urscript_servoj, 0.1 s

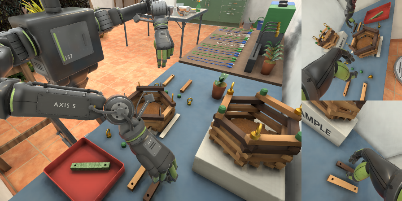R joints 97 33 -113 79 67 -49 59, 638 -182 46, -1 -1 -100, 100 1 -1, 34, tips 15 23 124, 24 71 125, 6 71 125, -10 40 66, -21 39 59. L joints 114 70 -103 125 97 -57 10, 406 199 169, -2 0 -100, -70 72 1, 34, tips 15 -22 124, 24 -71 125, 6 -71 125, -10 -41 65, -22 -39 58. Torso joints 392. Base. Camera 758 -379 482, -45 64 -62, 83 56 -3
servoj([1.6927, 0.5735, -1.9650, 1.3762, 1.1705, -0.8613, 1.0301]) # right
rq_move(166) # right
set_thumb([0.015, 0.023, 0.124]) # right
set_index([0.024, 0.071, 0.125]) # right
set_middle([0.006, 0.071, 0.125]) # right
set_ring([-0.010, 0.040, 0.066]) # right
set_little([-0.021, 0.039, 0.059]) # right
servoj([1.9849, 1.2139, -1.8018, 2.1755, 1.6859, -0.9942, 0.1821]) # left
rq_move(165) # left
set_thumb([0.015, -0.022, 0.124]) # left
set_index([0.024, -0.071, 0.125]) # left
set_middle([0.006, -0.071, 0.125]) # left
set_ring([-0.010, -0.041, 0.065]) # left
set_little([-0.022, -0.039, 0.058]) # left
set_torso([0.392])
set_base([0.000, 0.000, 0.0000])

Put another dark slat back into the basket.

servoj([1.6923, 0.5726, -1.9648, 1.3744, 1.1705, -0.8611, 1.0301]) # right
set_index([0.024, 0.072, 0.125]) # right
set_middle([0.006, 0.070, 0.125]) # right
servoj([2.0033, 1.3528, -1.7646, 2.1359, 1.7360, -1.0825, 0.0898]) # left
rq_move(164) # left
set_index([0.024, -0.072, 0.125]) # left
set_ring([-0.010, -0.041, 0.066]) # left
set_little([-0.021, -0.039, 0.059]) # left
set_base([0.000, 0.000, -0.0002])
